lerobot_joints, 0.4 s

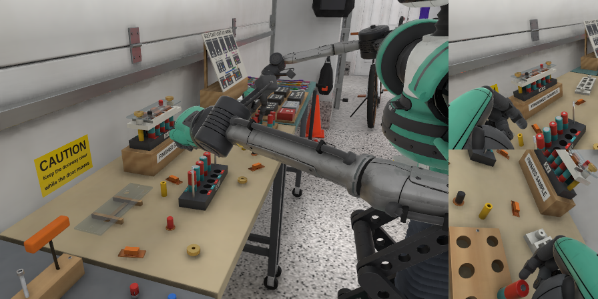R joints -54 99 45 85 129 -52 -59, 491 -444 916, 0 0 -100, 70 71 0, 18, tips 16 24 124, 15 70 125, 6 43 74, -10 40 66, -21 40 59. L joints 64 83 -61 117 132 -33 -16, 470 175 1052, 0 -65 -76, -82 43 -37, 20, tips 15 -22 124, 15 -72 125, 6 -43 74, -10 -40 66, -22 -39 60. Torso joints 258. Base. Camera 278 766 1298, 24 -89 -38, -96 -27 0
{"right_j1.pos": -53.9, "right_j2.pos": 99.1, "right_j3.pos": 45.2, "right_j4.pos": 84.6, "right_j5.pos": 128.5, "right_j6.pos": -51.8, "right_j7.pos": -59.2, "right_grip.pos": 18, "right_thumb_x.pos": 15.6, "right_thumb_y.pos": 23.8, "right_thumb_z.pos": 124.4, "right_index_x.pos": 15.1, "right_index_y.pos": 69.8, "right_index_z.pos": 125.0, "right_middle_x.pos": 6.5, "right_middle_y.pos": 43.1, "right_middle_z.pos": 74.1, "right_ring_x.pos": -9.8, "right_ring_y.pos": 40.1, "right_ring_z.pos": 66.1, "right_little_x.pos": -21.5, "right_little_y.pos": 39.5, "right_little_z.pos": 59.3, "left_j1.pos": 64.5, "left_j2.pos": 83.3, "left_j3.pos": -60.6, "left_j4.pos": 116.9, "left_j5.pos": 131.6, "left_j6.pos": -32.8, "left_j7.pos": -15.8, "left_grip.pos": 21, "left_thumb_x.pos": 14.8, "left_thumb_y.pos": -22.1, "left_thumb_z.pos": 124.2, "left_index_x.pos": 15.4, "left_index_y.pos": -71.7, "left_index_z.pos": 125.3, "left_middle_x.pos": 6.1, "left_middle_y.pos": -42.9, "left_middle_z.pos": 73.8, "left_ring_x.pos": -10.1, "left_ring_y.pos": -39.9, "left_ring_z.pos": 66.1, "left_little_x.pos": -21.7, "left_little_y.pos": -38.7, "left_little_z.pos": 59.6, "t1.pos": 257.8, "forward.pos": 0.0, "left.pos": 0.0, "turn_left.pos": 0.0}

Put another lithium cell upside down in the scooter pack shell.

{"right_j1.pos": -54.2, "right_j2.pos": 99.4, "right_j3.pos": 45.1, "right_j4.pos": 84.4, "right_j5.pos": 128.9, "right_j6.pos": -51.5, "right_j7.pos": -59.5, "right_grip.pos": 8, "right_thumb_x.pos": 14.9, "right_thumb_y.pos": 31.4, "right_thumb_z.pos": 124.4, "right_index_x.pos": 15.2, "right_index_y.pos": 64.0, "right_index_z.pos": 125.1, "right_middle_x.pos": 6.4, "right_middle_y.pos": 43.2, "right_middle_z.pos": 74.3, "right_ring_x.pos": -9.8, "right_ring_y.pos": 40.1, "right_ring_z.pos": 66.2, "right_little_x.pos": -21.3, "right_little_y.pos": 39.5, "right_little_z.pos": 59.0, "left_j1.pos": 64.4, "left_j2.pos": 83.3, "left_j3.pos": -60.6, "left_j4.pos": 116.9, "left_j5.pos": 131.6, "left_j6.pos": -32.8, "left_j7.pos": -15.9, "left_grip.pos": 21, "left_thumb_x.pos": 14.9, "left_thumb_y.pos": -22.2, "left_thumb_z.pos": 124.2, "left_index_x.pos": 15.3, "left_index_y.pos": -71.4, "left_index_z.pos": 125.3, "left_middle_x.pos": 6.0, "left_middle_y.pos": -43.1, "left_middle_z.pos": 74.1, "left_ring_x.pos": -10.2, "left_ring_y.pos": -39.8, "left_ring_z.pos": 66.1, "left_little_x.pos": -21.2, "left_little_y.pos": -39.2, "left_little_z.pos": 59.2, "t1.pos": 257.8, "forward.pos": 0.0, "left.pos": 0.0, "turn_left.pos": 0.0}
